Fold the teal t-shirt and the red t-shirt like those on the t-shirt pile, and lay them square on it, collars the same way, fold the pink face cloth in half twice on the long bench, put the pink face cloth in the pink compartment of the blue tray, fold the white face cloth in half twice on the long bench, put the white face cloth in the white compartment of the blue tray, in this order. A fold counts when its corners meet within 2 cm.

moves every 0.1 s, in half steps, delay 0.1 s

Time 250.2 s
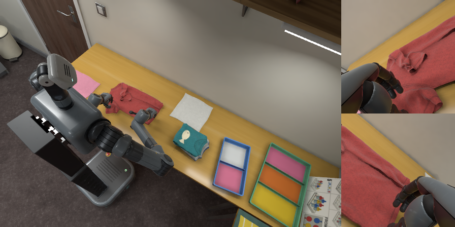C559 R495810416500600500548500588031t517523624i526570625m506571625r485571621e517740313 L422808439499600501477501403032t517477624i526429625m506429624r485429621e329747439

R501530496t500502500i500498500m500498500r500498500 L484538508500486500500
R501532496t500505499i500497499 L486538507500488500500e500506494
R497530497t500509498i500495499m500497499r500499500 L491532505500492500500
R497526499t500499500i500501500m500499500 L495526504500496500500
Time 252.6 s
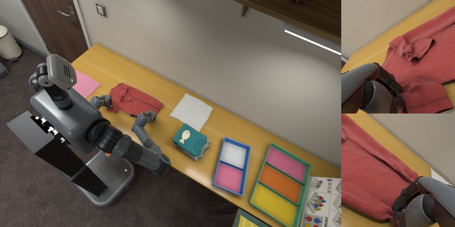C559 R496821418500600500548500588000t517545620i524557623m506556623r487554621e514745315 L419821444500600501487501401000t517452618i525440624m506442622r487443621e330749437

Li498520492m500508497r500501500
Rt505526486r500499500
Rm500490496 Lt504479488r500501500
Rr500499500 Lt504478488m500508497
Rt505527485i498481491 Lr500501500
Rm500490495r500499500 Li498521492
Li498521491m500509496
R501504502 L499504503t504477487r500501500
R501502502498500501500 L499500504498500501500i498521491
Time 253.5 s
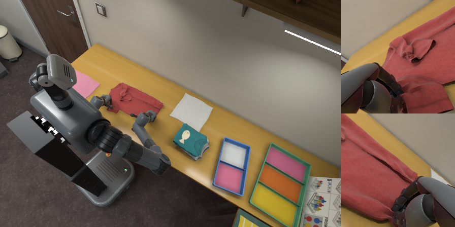C559 R496821418500600500548500588000t517545620i524556624m506555624r487551621e514745316 L419821445500600501487501401000t517453619i525441624m506442623r487445621e330749437

R501498502496500501500 L502494506496502501500
R501494504494500502500 L503484508492504503500
R501490504493500505500 L505474507492506501500e497478520
R501488504491500505500 L505470509490508502500
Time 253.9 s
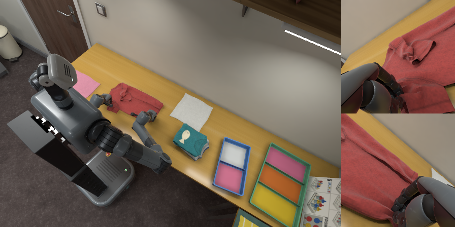C559 R496820418499600497548503588000t517545620i524556624m506555624r487551621e515744317 L419819446499600497485497401000t517452619i525441625m506442623r487446621e329748438

R503486503489500506500 L506470511490510502500m500509496
R503488503489500506500 L509470514488510502500
R504490505489500506500 L510470516486510503500t504476487
R505492507488500507500 L511472517484510504500i498522490
